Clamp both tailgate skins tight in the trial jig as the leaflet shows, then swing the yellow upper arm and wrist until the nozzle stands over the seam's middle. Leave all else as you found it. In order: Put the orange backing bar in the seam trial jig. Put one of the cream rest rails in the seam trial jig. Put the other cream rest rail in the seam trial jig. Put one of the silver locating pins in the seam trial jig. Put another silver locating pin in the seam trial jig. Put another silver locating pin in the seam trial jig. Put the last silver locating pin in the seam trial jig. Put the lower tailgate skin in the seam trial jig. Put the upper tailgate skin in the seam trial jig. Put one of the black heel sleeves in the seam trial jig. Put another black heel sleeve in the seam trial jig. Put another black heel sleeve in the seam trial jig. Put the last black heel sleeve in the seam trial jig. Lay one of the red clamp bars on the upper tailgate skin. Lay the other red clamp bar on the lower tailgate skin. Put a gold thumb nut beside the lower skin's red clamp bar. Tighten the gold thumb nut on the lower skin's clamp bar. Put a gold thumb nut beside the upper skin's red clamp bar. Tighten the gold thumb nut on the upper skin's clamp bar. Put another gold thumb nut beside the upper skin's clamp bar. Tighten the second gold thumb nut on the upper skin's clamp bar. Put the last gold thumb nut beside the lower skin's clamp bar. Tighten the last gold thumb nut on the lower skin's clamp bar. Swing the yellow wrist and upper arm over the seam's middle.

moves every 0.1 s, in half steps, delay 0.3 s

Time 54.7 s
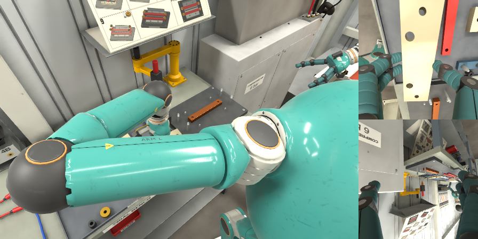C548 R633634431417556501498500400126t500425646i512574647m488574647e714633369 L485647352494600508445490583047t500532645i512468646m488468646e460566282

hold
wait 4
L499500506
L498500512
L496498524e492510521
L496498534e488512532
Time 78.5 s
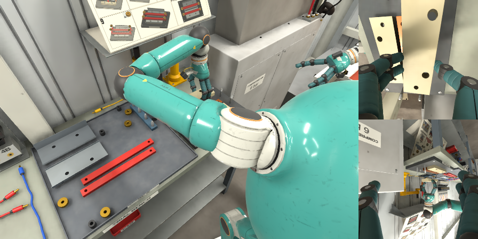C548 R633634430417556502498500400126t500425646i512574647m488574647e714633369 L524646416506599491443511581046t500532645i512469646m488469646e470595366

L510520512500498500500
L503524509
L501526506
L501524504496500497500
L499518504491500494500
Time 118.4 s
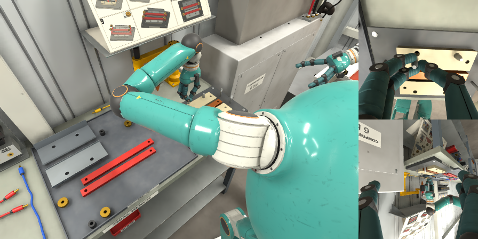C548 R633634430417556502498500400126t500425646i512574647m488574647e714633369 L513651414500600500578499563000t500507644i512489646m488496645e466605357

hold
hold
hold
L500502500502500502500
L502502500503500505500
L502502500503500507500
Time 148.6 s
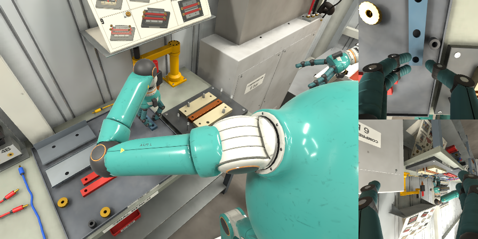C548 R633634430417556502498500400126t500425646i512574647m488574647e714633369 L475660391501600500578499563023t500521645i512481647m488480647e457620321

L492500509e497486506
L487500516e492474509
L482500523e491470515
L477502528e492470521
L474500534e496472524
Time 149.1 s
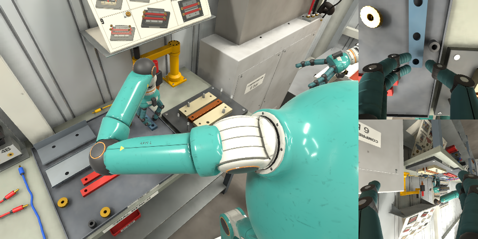C548 R633634430417556502498500400126t500425646i512574647m488574647e714633369 L474659393500600500578500563023t500521645i512481647m488480647e456617322

L473502536e499476526
L473502536e503488529
L474502534
L472500532
L472498534500500502500
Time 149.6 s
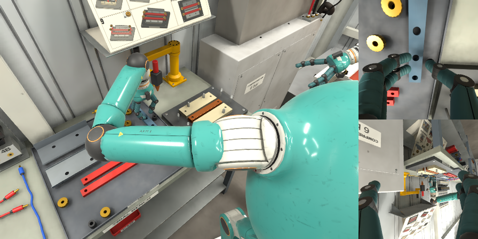C548 R633634430417556502498500400126t500425646i512574647m488574647e714633369 L467660402501600500578500563023t500521645i512481647m488480647e456611329

L474500534
L476500534
L476500532
L479500527
L482500523
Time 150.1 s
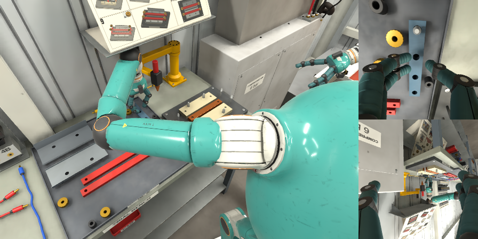C548 R633634430417556502498500400126t500425646i512574647m488574647e714633369 L459660412500600499578500563023t500521645i512481647m488480647e458611338

L484500520
L487500518
L487500516
L490502512
L492500509
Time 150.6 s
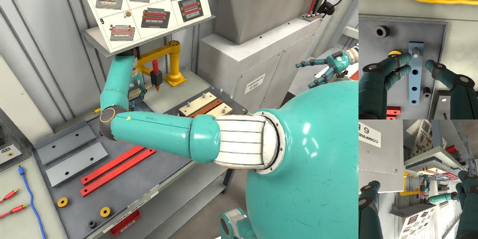C548 R633634430417556502498500400126t500425646i512574647m488574647e714633369 L454660418500600500578500563023t500521645i512481647m488480647e460611344

L495500505
hold
hold
hold
L500502498
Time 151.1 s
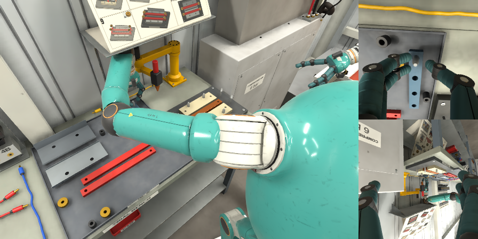C548 R633634430417556502498500400126t500425646i512574647m488574647e714633369 L452660419500600500578500563023t500521645i512481647m488480647e461610346

L500506498
L498508500
L498508500
hold
L500504500
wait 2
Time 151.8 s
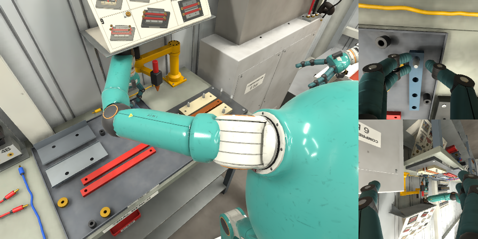C548 R633634430417556502498500400126t500425646i512574647m488574647e714633369 L452662419500600500578500563023t500521645i512481647m488480647e461611346

hold
Lt500496500i500505500m500505500
hold
Lt500496500i500505500m500505500
Lt500496500i500505500m500505500
Lt500496500i500505500m500505500
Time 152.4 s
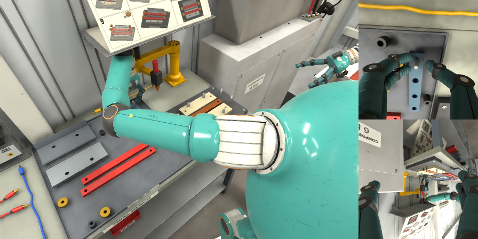C548 R633634430417556502498500400126t500425646i512574647m488574647e714633369 L452662419500600500578500563019t500519645i512483647m488482647e461611346

Lt500496500i500505500m500505500
Lt500496500i500505500m500505500
Lt500496500i500505500m500505500
Lt500496500i500505500m500505500
Lt500499499i500501499m500501499
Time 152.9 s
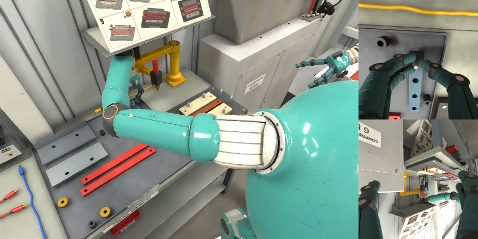C548 R633634430417556502498500400126t500425646i512574647m488574647e714633369 L452662419500600500578500563006t500513645i512490647m488489647e461611346

Lt500496498i500503498m500503498
Lt500493497i500505497m500505497
Lt500492497i500506497m500506497
Li500506498
Lm500507497
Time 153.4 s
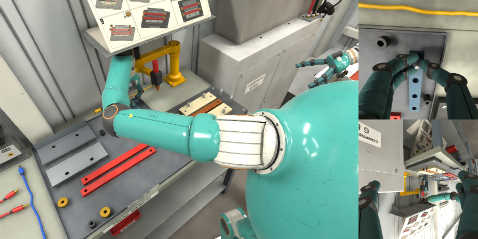C548 R633634430417556502498500400126t500425646i512574647m488574647e714633369 L452662419500600500578500563002t500511645i512492646m488492646e461611346

hold
Li500505498
Lt500493497m500506498
L500498502
L500494502
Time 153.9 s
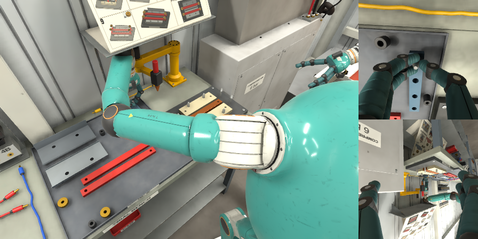C548 R633634430417556502498500400126t500425646i512574647m488574647e714633369 L452662419500600500578500563000t500509645i512494646m488493646e461611346

L500490500
L500488500
L500488498
L500488498
L500488500
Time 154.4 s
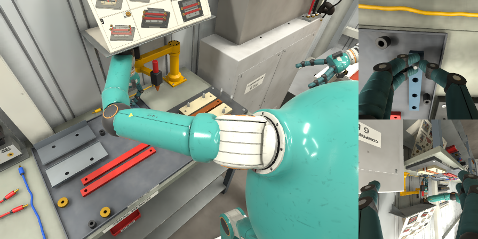C548 R633634430417556502498500400126t500425646i512574647m488574647e714633369 L452661419500600500578500563000t500509645i512494646m488493646e461610346

L500492500
hold
hold
L500500498
L503498496
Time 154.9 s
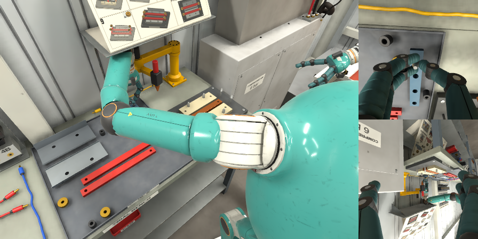C548 R633634430417556502498500400126t500425646i512574647m488574647e714633369 L452658419500600500578500563000t500509645i512494646m488493646e461609346

L505498495
L508498491
L513498486
L516498480
L519500475
L523500472
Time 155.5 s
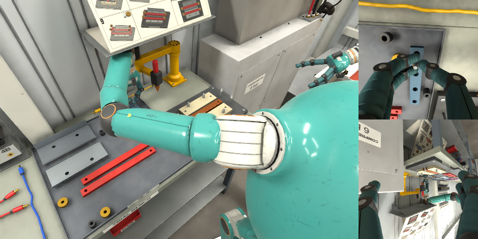C548 R633634430417556502498500400126t500425646i512574647m488574647e714633369 L454658417500600500578500563000t500509645i512494646m488493646e460609343

L528498466
L531498463
L531500461e492506464
L531500461
L533500461
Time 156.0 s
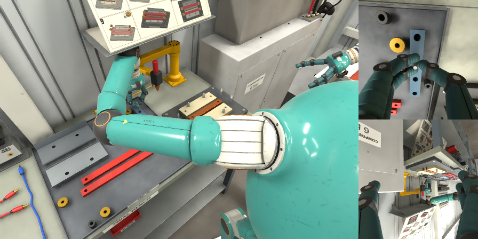C548 R633634430417556502498500400126t500425646i512574647m488574647e714633369 L460657410500600500578500563000t500509645i512494646m488493646e457609335

L533500461
L531500461
L531502461
L531498463
L528494466
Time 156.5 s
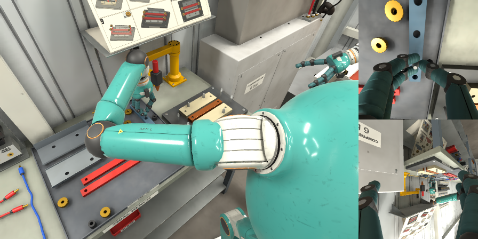C548 R633634430417556502498500400126t500425646i512574647m488574647e714633369 L470657398499600500578500563000t500509645i512494646m488493646e455609326

L527490472
L528486480
L526480488
L529476495e497486508
L531472497e496474511
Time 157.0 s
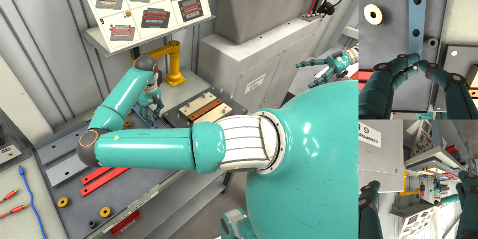C548 R633634430417556502498500400126t500425646i512574647m488574647e714633369 L477656390500600500578500563000t500509645i512494646m488493646e453607320

L533472498e498478514
L539470499e499478520
L547474500e501482527
L552478503e505492531
L554486503e506494536
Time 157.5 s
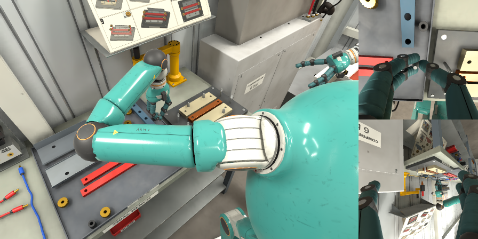C548 R633634430417556502498500400126t500425646i512574647m488574647e714633369 L487648389500600500578500563000t500509645i512494646m488493646e453602324

L559496502e508496538
L561496500e509492540
L560498502e511492542
L559502502e513504545
L559500502e514498545
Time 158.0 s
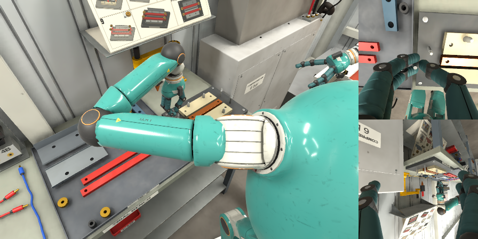C548 R633634430417556502498500400126t500425646i512574647m488574647e714632369 L501645389500600500578501563000t500509645i512494646m488493646e455599334

L557500500e516498545
L557500500e520506546
L555504499e524514547
L550502503e523504543
L546506502e519494540
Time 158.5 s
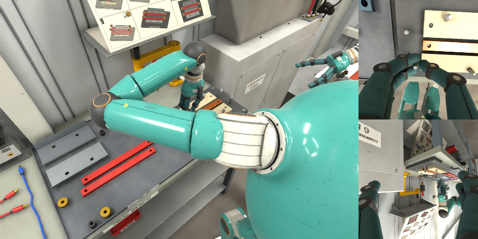C548 R633634430417556502498500400126t500425646i512574647m488574647e714633369 L517645390500600500578501563000t500509645i512494646m488493646e459600347

L540510503e519498532
L532514502e518512525
L520516501
L512522500
L506516501
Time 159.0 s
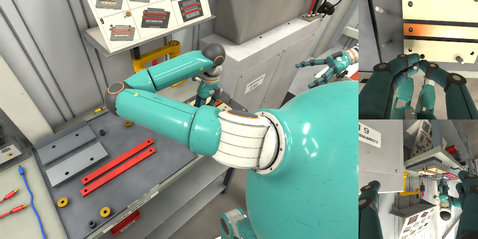C548 R633634430417556502498500400126t500425646i512574647m488574647e714633369 L529647391500600500578500563000t500509645i512494646m488493646e465601357

L502516500
L500514500
L500510500
hold
hold
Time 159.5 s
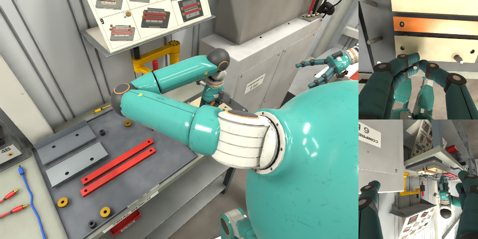C548 R633634430417556502498500400126t500425646i512574647m488574647e714633369 L532652391500600500578500563000t500509644i512494646m488493646e466604358

hold
L500502500498500502500
L500504500497500506500
L502506500495500505500e510494514
L502506500495500505500e508488514
hold
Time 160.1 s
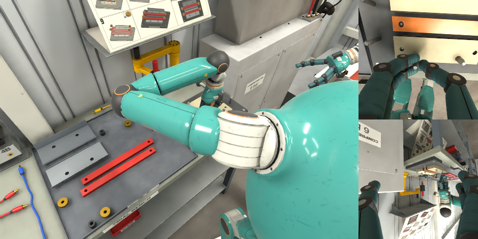C548 R633634430417556502498500400126t500425646i512574647m488574647e714633369 L532653391499600499578502563000t500509644i512494646m488493646e467605359

hold
hold
L500500498
hold
L500502498
L500506500
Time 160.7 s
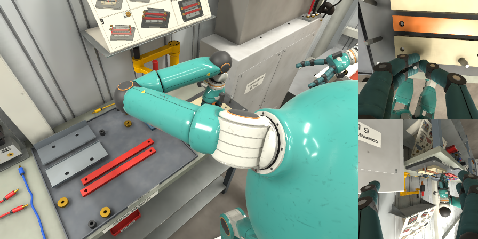C548 R633634430417556502498500400126t500425646i512574647m488574647e714633369 L532654390496600496578506563000t500509644i512494646m488493646e468603360

L500508500
L500506500
L500506500
L500506500
L500506500
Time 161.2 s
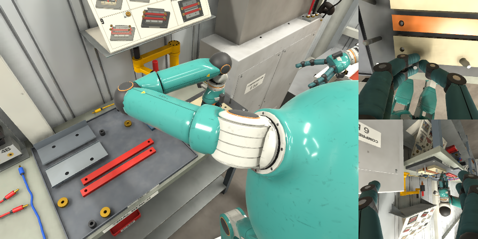C548 R633634430417556502498500400126t500425646i512574647m488574647e714633369 L532655390496600496578506563000t500509644i512494646m488493646e468604360

L500506500
L500506500
L500506500
hold
hold
